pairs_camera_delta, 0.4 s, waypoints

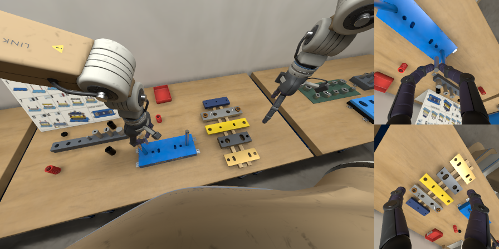R 321 -68 481, 0 55 83, -53 71 -47, 126, tips 0 -74 146, 0 74 147. L -163 52 476, -12 49 86, -53 70 -47, 7, tips 0 12 146, 0 -12 147. Base. Head -13 56. Camera 599, 0 -55 -83

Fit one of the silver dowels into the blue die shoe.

R: position x=+0 y=+0 z=+0 thumb thumb_x=+0 thumb_y=+0 thumb_z=+0 index index_x=+0 index_y=+0 index_z=+0 | L: position x=+1 y=+40 z=+61 rotation rx=+0.3 ry=+0.3 rz=-0.1 grip=-7 thumb thumb_x=+0 thumb_y=-10 thumb_z=-4 index index_x=+0 index_y=+15 index_z=-6 | base forward=+0 left=+0 turn_left=+0.0
